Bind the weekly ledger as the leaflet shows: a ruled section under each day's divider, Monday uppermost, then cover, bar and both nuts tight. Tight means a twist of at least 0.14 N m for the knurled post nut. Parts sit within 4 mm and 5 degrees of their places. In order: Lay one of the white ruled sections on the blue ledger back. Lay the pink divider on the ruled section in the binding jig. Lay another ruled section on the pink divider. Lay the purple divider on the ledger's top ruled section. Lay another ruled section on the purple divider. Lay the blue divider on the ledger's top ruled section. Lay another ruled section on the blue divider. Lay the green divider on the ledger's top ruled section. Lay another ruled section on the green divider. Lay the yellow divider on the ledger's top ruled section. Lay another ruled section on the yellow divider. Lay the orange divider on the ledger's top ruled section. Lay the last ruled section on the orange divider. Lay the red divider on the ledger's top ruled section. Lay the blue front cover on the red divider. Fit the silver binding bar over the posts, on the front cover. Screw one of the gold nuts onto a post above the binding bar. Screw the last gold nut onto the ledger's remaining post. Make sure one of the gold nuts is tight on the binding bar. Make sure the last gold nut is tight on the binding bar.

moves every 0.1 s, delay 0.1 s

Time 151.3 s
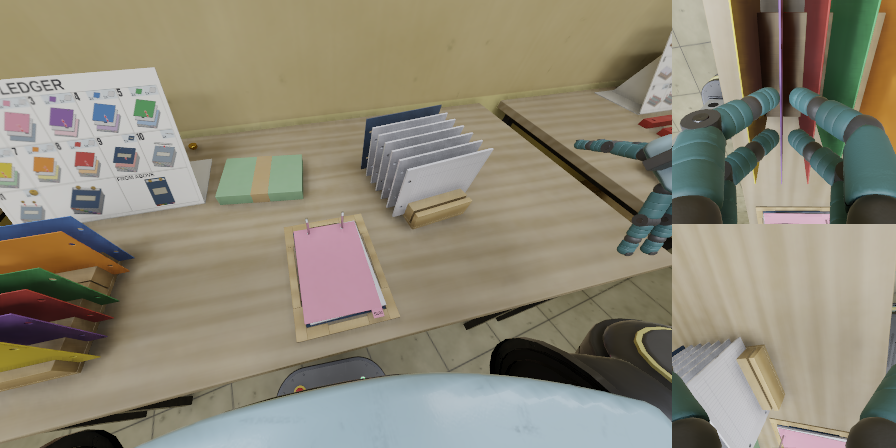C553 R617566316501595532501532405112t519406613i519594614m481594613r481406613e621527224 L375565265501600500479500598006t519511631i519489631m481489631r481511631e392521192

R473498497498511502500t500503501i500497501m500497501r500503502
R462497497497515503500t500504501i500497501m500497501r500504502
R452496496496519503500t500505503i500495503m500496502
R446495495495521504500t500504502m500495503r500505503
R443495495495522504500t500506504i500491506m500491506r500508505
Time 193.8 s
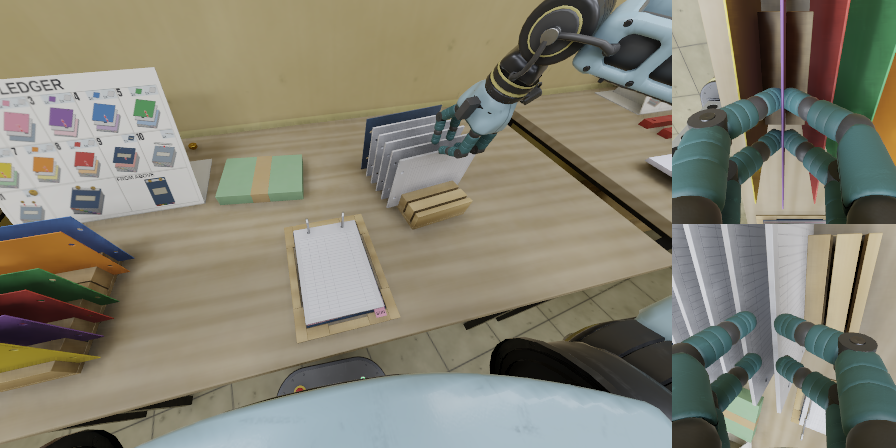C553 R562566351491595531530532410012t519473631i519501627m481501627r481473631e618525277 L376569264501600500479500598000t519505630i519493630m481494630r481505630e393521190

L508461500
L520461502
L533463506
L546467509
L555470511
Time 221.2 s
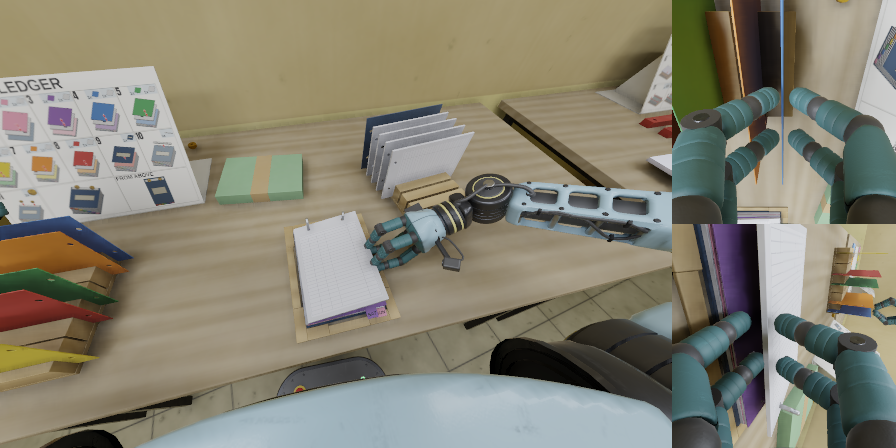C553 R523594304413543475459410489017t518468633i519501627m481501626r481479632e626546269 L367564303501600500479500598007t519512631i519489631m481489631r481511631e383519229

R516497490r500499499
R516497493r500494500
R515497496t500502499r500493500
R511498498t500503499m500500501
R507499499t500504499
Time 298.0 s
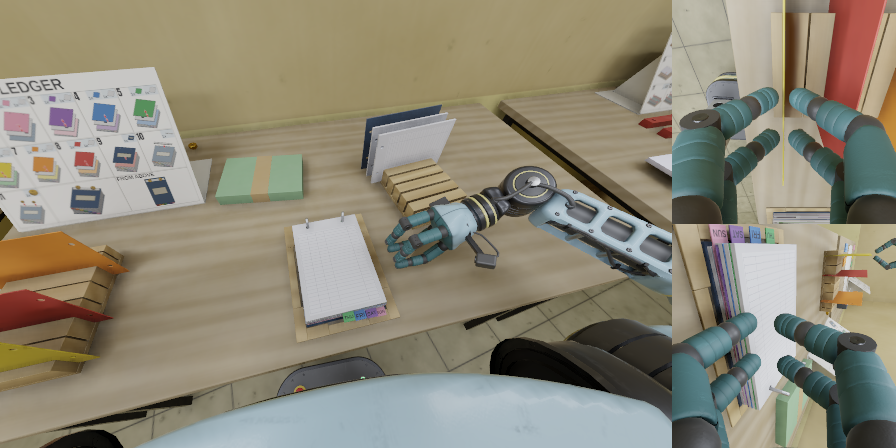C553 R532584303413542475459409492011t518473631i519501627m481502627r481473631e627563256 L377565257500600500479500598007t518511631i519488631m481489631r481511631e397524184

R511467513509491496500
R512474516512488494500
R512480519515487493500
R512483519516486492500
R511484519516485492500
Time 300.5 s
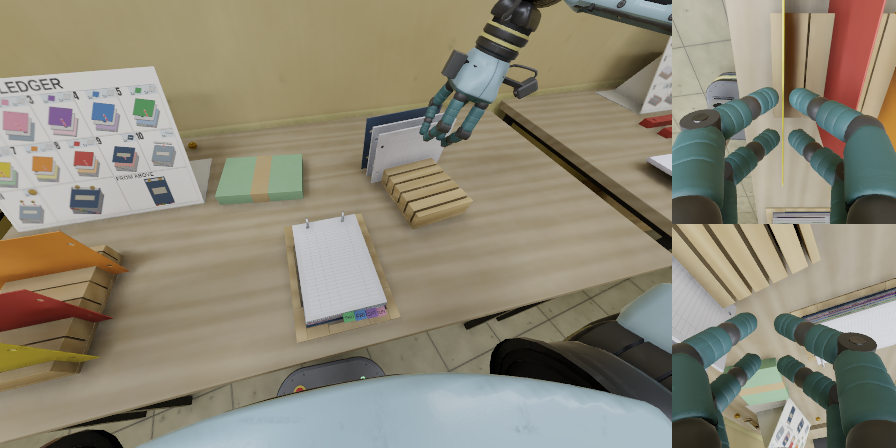C553 R551558349477597498494497400012t518473631i519501627m481502627r481473631e606514286 L377565257500600500479500598007t518511631i519488631m481489631r481511631e397524184

R504503536517485492500
R504503536518485492500
R505503536518486492500
R505504535518486492500e494502509
R505506534517486492500
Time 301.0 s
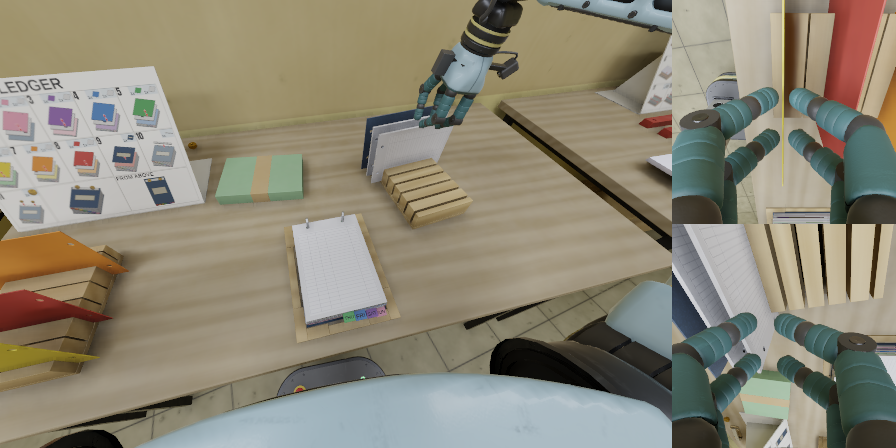C553 R553559364486598516516519403012t518473631i519501627m481502627r481473631e601513289 L377565257500600500479500598007t518511631i519488631m481489631r481511631e397524184

R504508531515487493500
R504512524512490494500
R503515516509493496500
R502516509
R501514504
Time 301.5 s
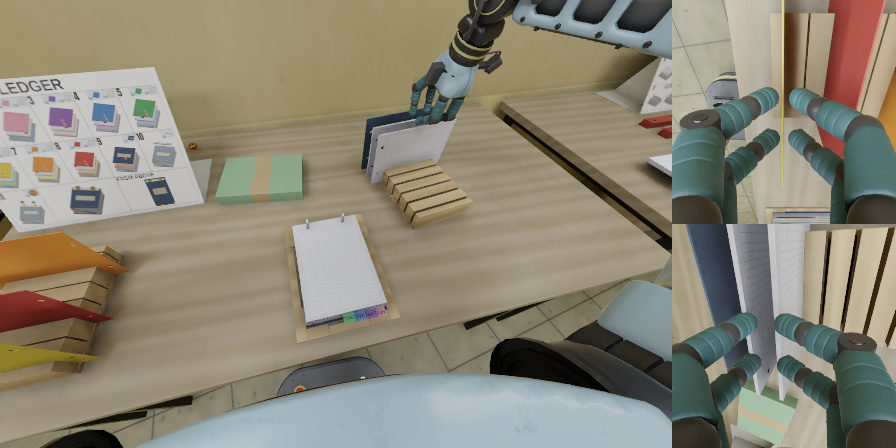C553 R554564373491595529530531410012t518473631i519501627m481502627r481473631e600515292 L377565256501600500479500598007t518511631i519488631m481489631r481511631e397524184

R501509501
hold
hold
hold
hold
L501501499
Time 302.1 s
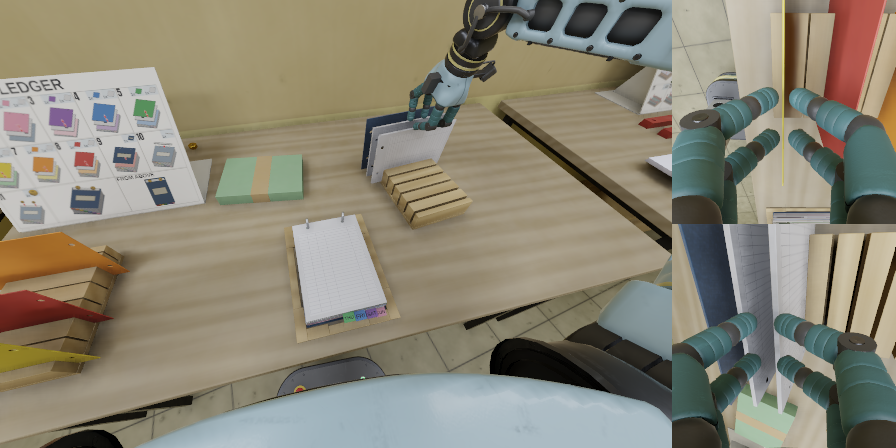C553 R554567374490595530531532410012t518473631i519501627m481502627r481473631e600515292 L377565256501600500479500598007t518511631i519488631m481489631r481511631e397524184

L501503499
L501507498
L501510498
L501513498
L501514499
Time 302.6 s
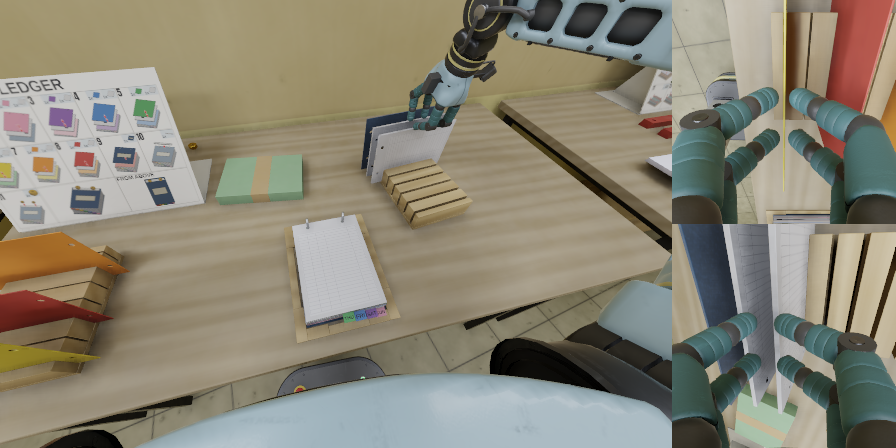C553 R554567374490595530531532410012t518473631i519501627m481502627r481473631e600515292 L378568256501600500479500598007t518511631i519488631m481489631r481511631e398524183

L500513499
L500510499
L501506499
hold
hold
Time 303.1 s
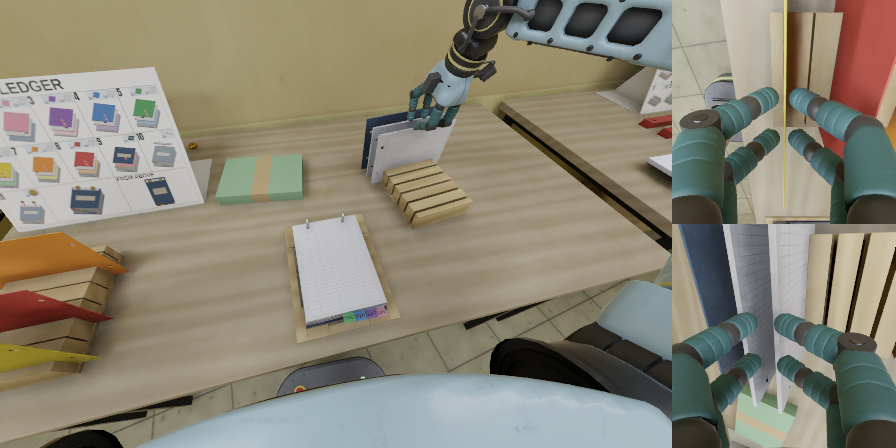C553 R554567374490595530531532410012t518473631i519501627m481502627r481473631e600515292 L378572256501600500479500598007t518511631i519488631m481489631r481511631e398524183

hold
Lt500495500i500505500m500504500r500496500
hold
Lt500495500i500505500m500504500r500496500
Lt500496500i500505500m500504500r500496500
Lt500499499i500502499m500501499r500499499
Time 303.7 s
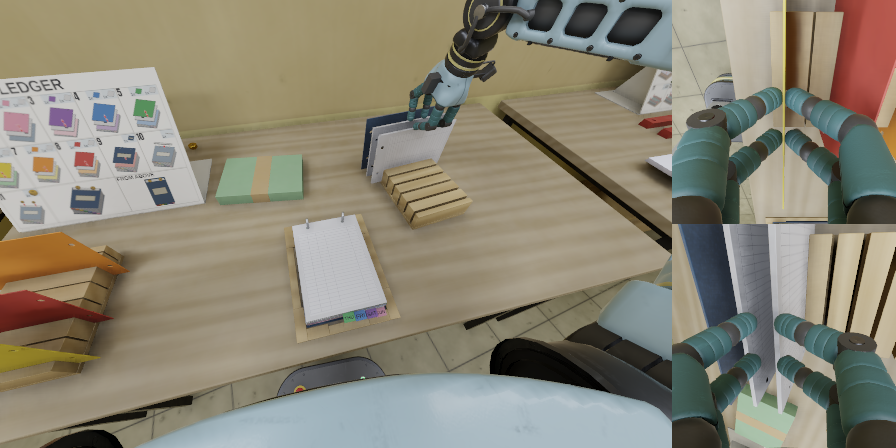C553 R554567374490595530531532410012t518473631i519501627m481502627r481473631e600515292 L378572256500600500479500598000t518507632i519492632m481492631r481508631e398524183

Lt500491495i500515492m500514493r500486493
Lt500482489i500527482m500527483r500474484
Lt500477485i500534475m500533476r500467476
Lt500478486r500468477
Lr500469477
hold
L500498499
L500495499
L500488499
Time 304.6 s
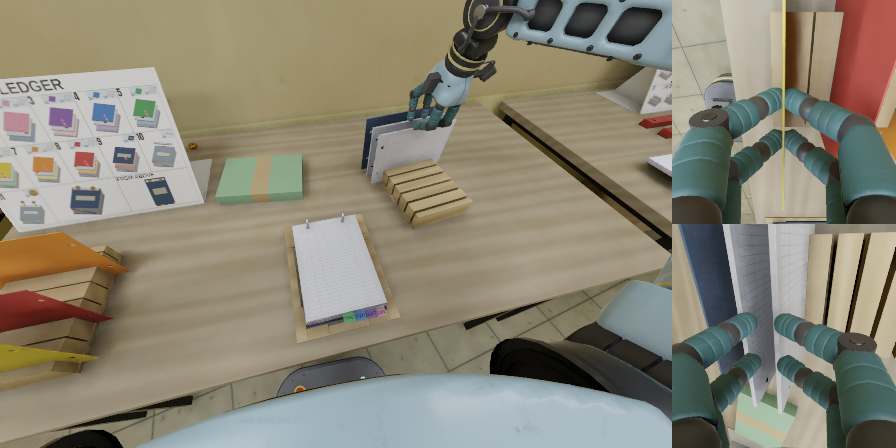C553 R554567374490595530531532410012t518473631i519501627m481502627r481473631e600515292 L377572256501600500479500598000t518505630i519494630m481494630r481505630e398524183

L500478499
L502469500
L506461501
L515459502
L527460504
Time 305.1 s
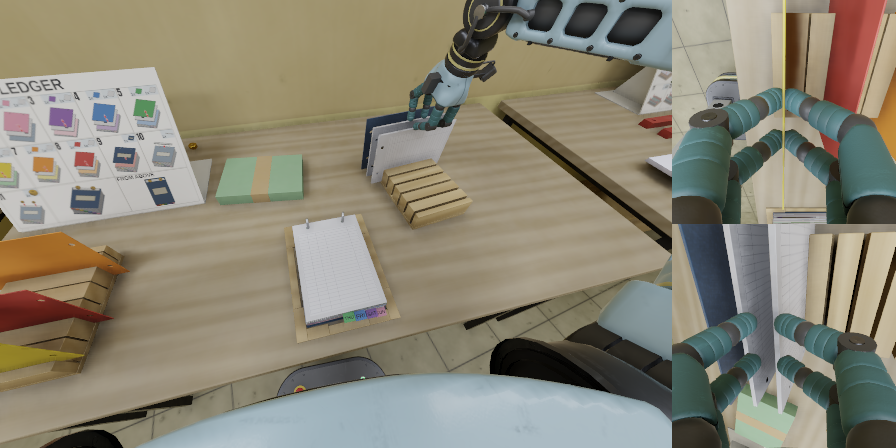C553 R554567374491595530531532410012t518473631i519501627m481502627r481473631e600515292 L378562257500600500479500598000t518505630i519494630m481494630r481505630e397523184

L541463507
L553467510
L560470512
L563473512
L565476513
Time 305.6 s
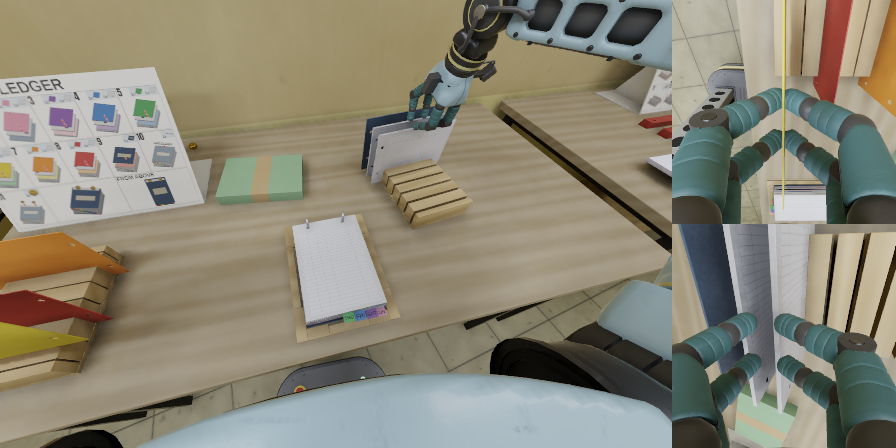C553 R554567374491595530531532410012t518473631i519501627m481502627r481473631e600515292 L395548260499600500479500598000t518505630i519494630m481494630r481505630e397517189

L566481513499499497500e509470519
L567487514498498496500
L569491515498497495500e509470526
L567495515498496494500e504475531
L561498515497494492500e498481534
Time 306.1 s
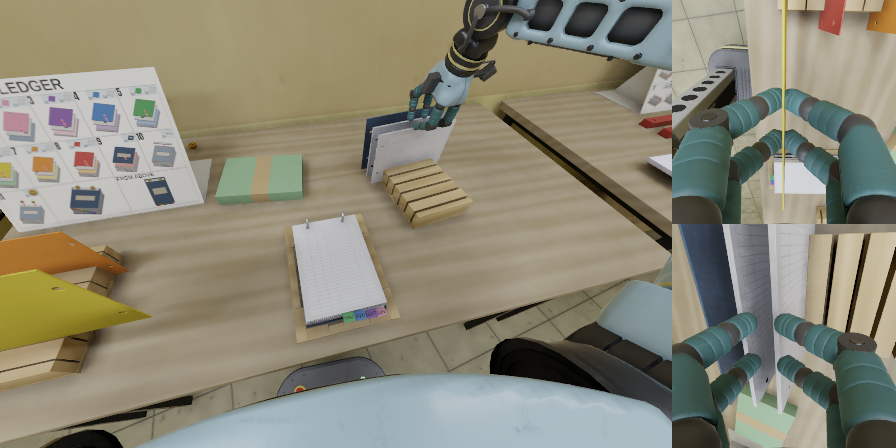C553 R554566374491595530531532410012t518473631i519501627m481502627r481473631e600515292 L421541266501600498477502597000t518505630i519494630m481494630r481505630e401505198

L550501514495492490500t500479488e493487535
L537504513493490487500
L527507512492488486500
L522509511492487485500
L520510511491487485500
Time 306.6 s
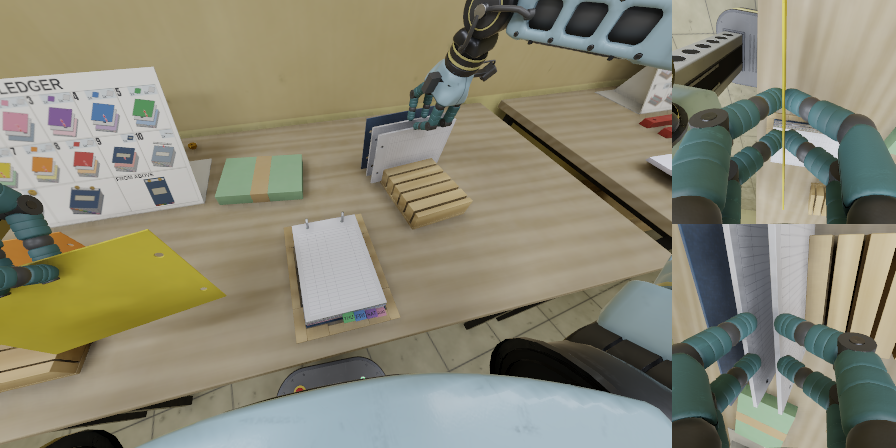C553 R554566374491595530531532410012t518473631i519501627m481502627r481473631e600515292 L439542271515598491467514593000t518505630i519494630m481494630r481505630e400500209

L519511510491487485500
L518511511491486485500
L518511511491486485500e498497515
L518511511491486485500
L518510511491486485500
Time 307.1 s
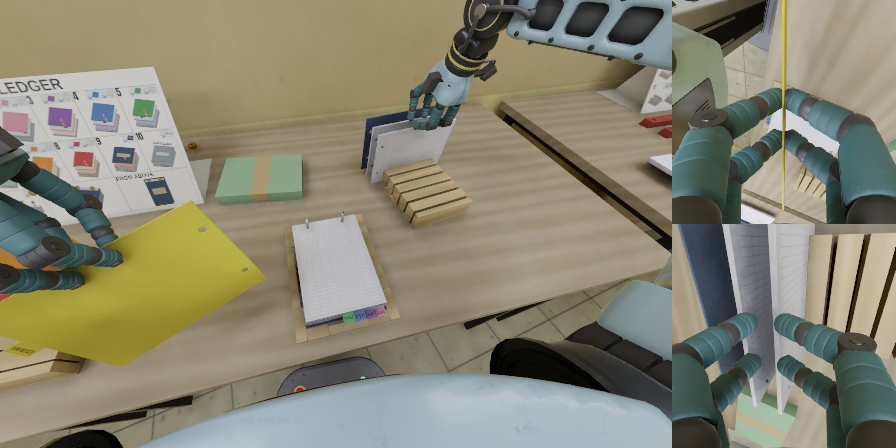C553 R554566374490595530531532410012t518473631i519501627m481502627r481473631e600515292 L447546276536592483455533583000t518505630i519494630m481494630r481505630e399498215

L518511512490486485500
L518510512490486485500
L518510512490486485500
L518510512491486485500
L518510511491486485500
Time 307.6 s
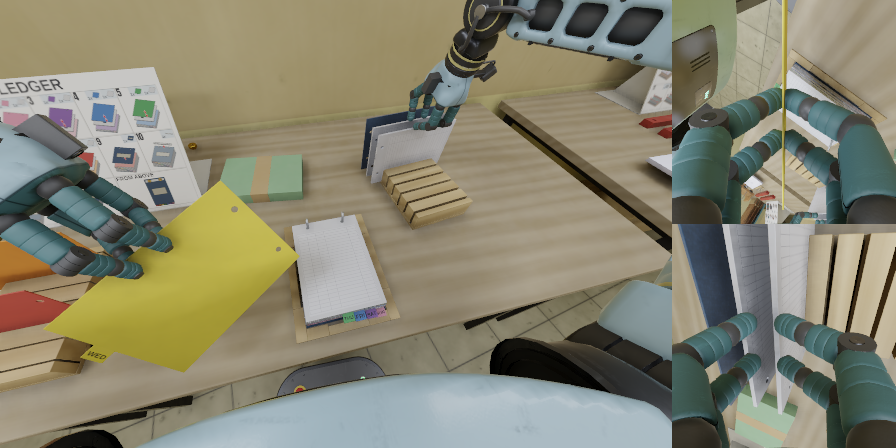C553 R554567374490595530531532410012t518473631i519501627m481502627r481473631e600515292 L455550280556580480450553569000t518505630i519494630m481494630r481505630e397499221

L518511510491486485500
L517511510490486485500
L517510510490486486500
L517510511490485486500
L517511511491485486500
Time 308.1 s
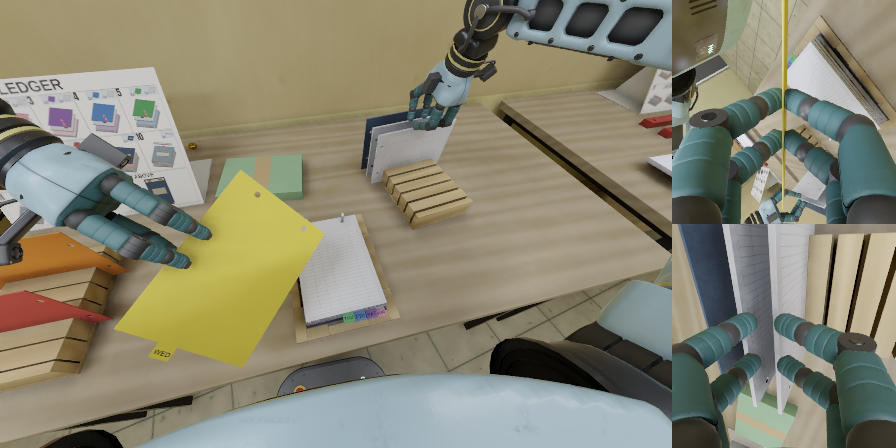C553 R554567374490595530531532410012t518473631i519501627m481502627r481473631e600515292 L462554285574565482451571551000t518505630i519494630m481494630r481505630e394502226

L518513510491485485500
L518515510491485486500
L518518510490485486500
L518520510490485487500
L518522510490485487500
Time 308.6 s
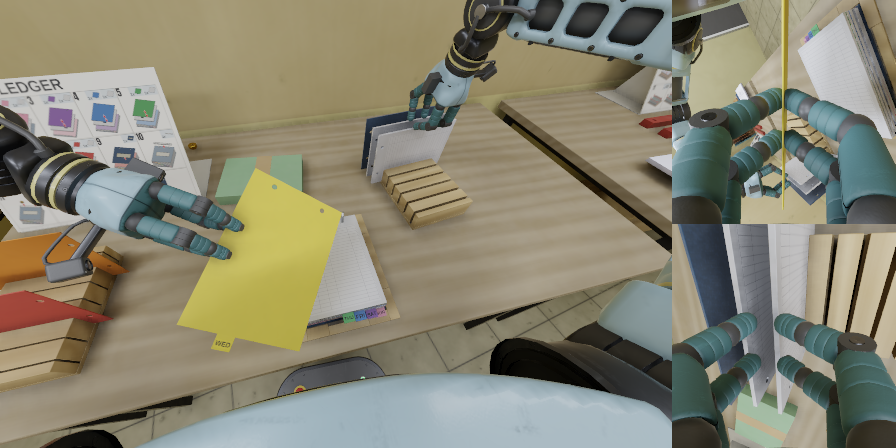C553 R554567374490595530531532410012t518473631i519501627m481502627r481473631e600515292 L470559290588547491458585532000t518505630i519494630m481494630r481505630e390508232

L518523510490485487500
L518524510490485487500
L518524510490485487500
L518524509490485487500
L517524510490485487500
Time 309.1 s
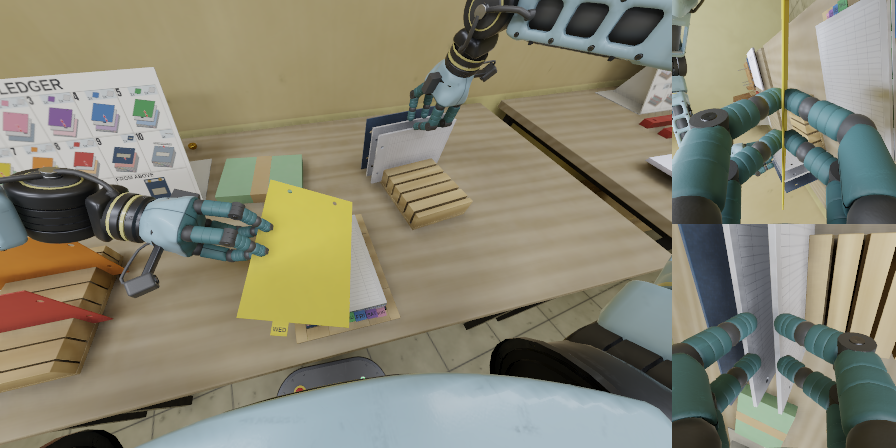C553 R554567374490595530531532410012t518473631i519501627m481502627r481473631e600515292 L478567294595530503470594512000t518505630i519494630m481494630r481505630e385517239

L516525510490485487500
L516526509490485488500
L514528507491487488500
L512529505493489488500t500480489i500533475m500532476r500470478e495538519
L508528503496493490500
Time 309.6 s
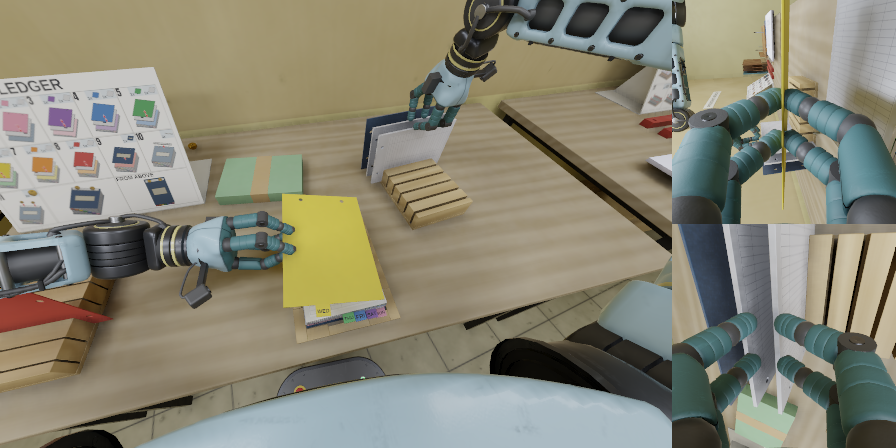C553 R554567374490595530531532410012t518473631i519501627m481502627r481473631e600515292 L485577299597515518486599495000t518505630i519494630m481494630r481505630e380533247

L504524501499495492500e501522516
L502517500500498495500
hold
L500504498
hold
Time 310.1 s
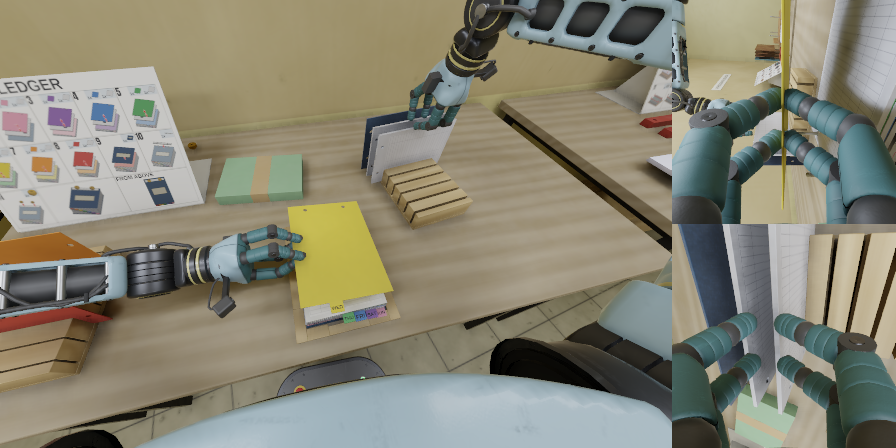C553 R554566374490595530531532410012t518473631i519501627m481502627r481473631e600515292 L486584300597506522495600493000t518505630i519494630m481494630r481505630e381538251

hold
L500500499
hold
Le505490508
Le511479515
Le517469521
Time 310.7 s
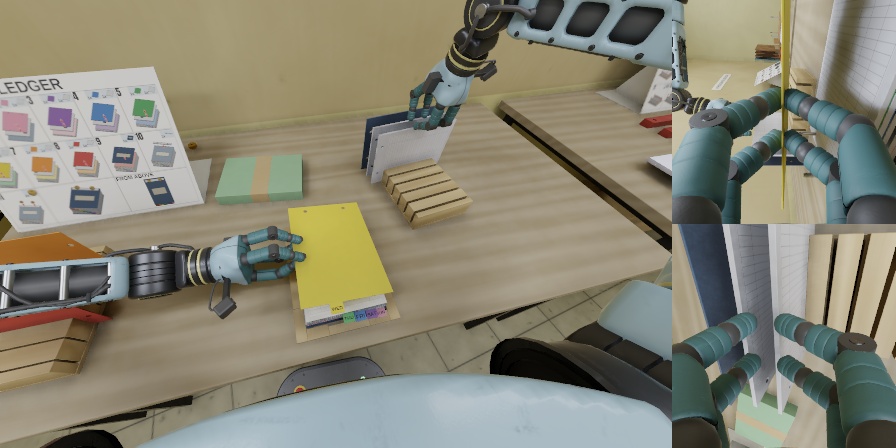C553 R554567374490595530531532410012t518473631i519501627m481502627r481473631e600515292 L486585299597506522495600493000t518505630i519494630m481494630r481505630e382536253

Le523464525
Le524466523
hold
hold
hold
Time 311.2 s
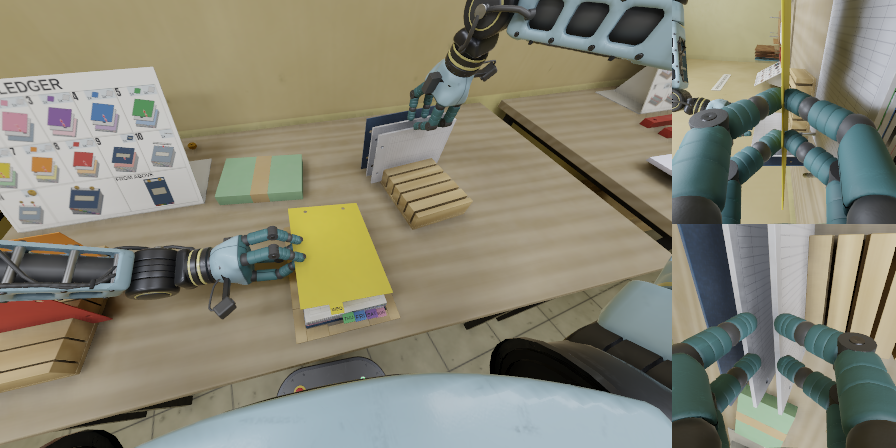C553 R554566374490595530531532410012t518473631i519501627m481502627r481473631e600515291 L486584299597506522495600493000t518505630i519494630m481494630r481505630e389525259

hold
hold
hold
L500503499500500498500
L500507499500500497500
L499511499500500496500
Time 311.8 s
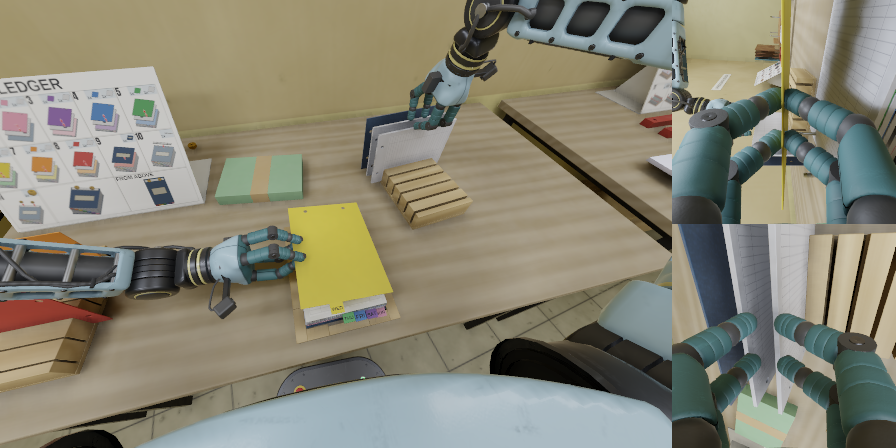C553 R554566374490595530531532410012t518473631i519501627m481502627r481473631e600515292 L486585300597505523496600493000t518505630i519494630m481494630r481505630e389526260

L500512499500500496500
L500509499
hold
hold
hold
